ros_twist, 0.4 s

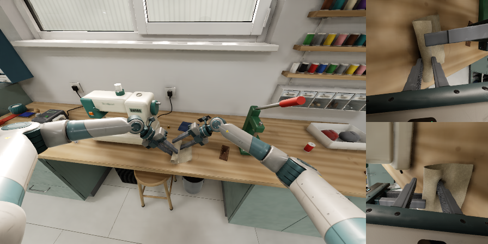R 642 98 39, -3 79 -61, 2 -61 -79, 54. L 586 114 35, 11 -61 -78, 2 -79 62, 24. Base. Camera 142 11 587, 79 9 -61, 11 -99 0

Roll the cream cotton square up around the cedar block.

right_twist: {linear: {x: 0.077, y: 0.000, z: 0.002}, angular: {x: 0.00, y: 0.00, z: 0.00}}
right_gripper: {position: 0.054}
left_twist: {linear: {x: -0.001, y: -0.013, z: 0.000}, angular: {x: 0.32, y: 0.01, z: 0.00}}
left_gripper: {position: 0.019}
cmd_vel: {linear: {x: 0.000, y: 0.000}, angular: {z: 0.000}}
